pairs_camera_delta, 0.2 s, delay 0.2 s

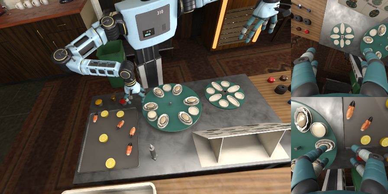R -56 12 840, 15 63 77, -99 9 12, 57, tips 19 -37 130, 19 36 131, -19 36 131, -19 -37 131. L 505 -290 657, 15 62 77, -91 39 -14, 112, tips 19 66 131, 19 -66 131, -19 -66 131, -19 66 131. Base. Camera 824, -15 -63 -77

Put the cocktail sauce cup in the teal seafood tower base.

R: position x=-40 y=-1 z=+49 rotation rx=+2.7 ry=+11.9 rz=+14.6 grip=+1 thumb thumb_x=+0 thumb_y=+0 thumb_z=+0 index index_x=+0 index_y=+1 index_z=+0 middle middle_x=+0 middle_y=+1 middle_z=+0 ring ring_x=+0 ring_y=+0 ring_z=+0 | L: position x=+0 y=+0 z=+0 | base forward=+0 left=+0 turn_left=+0.0
